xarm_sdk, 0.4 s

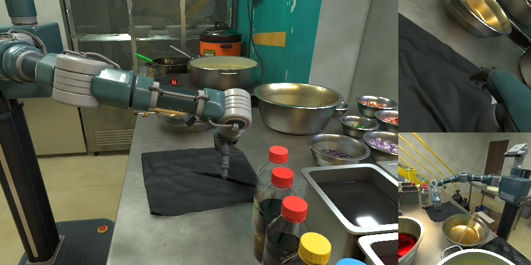R 613 -321 843, 1 1 -100, 9 100 1, 96, tips 15 -27 114, 21 119 115, 4 121 116, -13 117 115, -28 114 95. Camera 473 -988 1253, 10 90 -43, 99 -12 0
arm.set_servo_cartesian([613.4, -320.6, 842.7, 179.6, 0.7, 175.0])
arm.set_gripper_position(850)
arm.move_thumb(15.1, -26.9, 114.3)
arm.move_index(21.0, 119.2, 115.5)
arm.move_middle(4.2, 120.5, 116.4)
arm.move_ring(-12.7, 117.5, 115.1)
arm.move_little(-28.4, 114.5, 94.7)

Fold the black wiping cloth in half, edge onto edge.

arm.set_servo_cartesian([621.5, -322.7, 865.6, 177.7, 0.9, 159.6])
arm.move_thumb(15.4, -31.5, 111.5)
arm.move_index(21.0, 124.6, 111.2)
arm.move_middle(4.3, 124.9, 112.5)
arm.move_ring(-12.7, 125.4, 108.6)
arm.move_little(-29.4, 121.3, 88.0)
